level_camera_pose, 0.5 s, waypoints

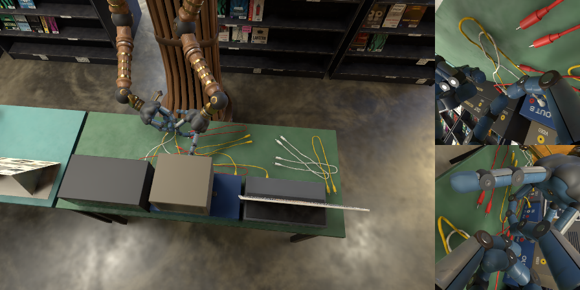R -256 1165 638, 82 40 -40, -18 -49 -86, 0, tips 0 15 156, 17 1 179, 0 -24 111, -17 0 179. L -214 1177 593, -69 67 -26, 68 73 10, 5, tips 0 12 163, 146 0 158, 0 -12 163, -145 0 158. Base. Camera 2061, -2 91 41, 100 3 0
R436791409582540460482451414000t500500500i500500500m500500500r500500500 L446794398431567474568573510005t500500500i500500500m500500500r500500500 B500500500

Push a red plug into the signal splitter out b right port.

R431789411t500504494m500498502 L447794398431569477570571505023t500510500m500489500
